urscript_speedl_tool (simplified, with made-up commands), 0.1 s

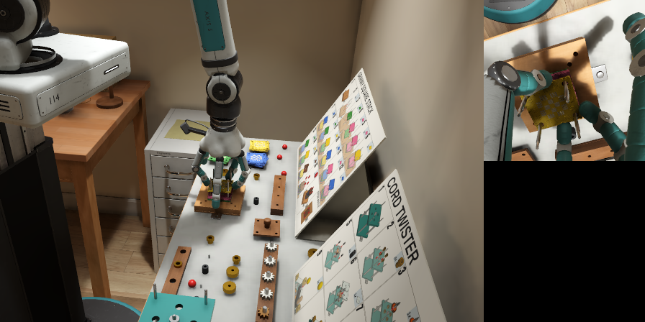R -34 604 973, -3 100 7, 98 1 22, 48, tips 0 -34 146, 89 -29 145, 14 20 146, -22 30 146, -89 -29 145. Base. Camera 658, 1 49 87, 100 -3 0

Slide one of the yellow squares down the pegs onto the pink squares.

speedl(in_tool([0.005, -0.003, 0.031, 0.00, 0.00, 0.00]), a=5)
rq_move(202)
set_thumb([0.000, 0.000, 0.000])
set_index([0.000, 0.000, 0.000])
set_middle([0.000, 0.000, 0.000])
set_ring([0.000, 0.000, 0.000])
set_little([0.000, 0.000, 0.000])
set_base([0.000, 0.000, 0.00])
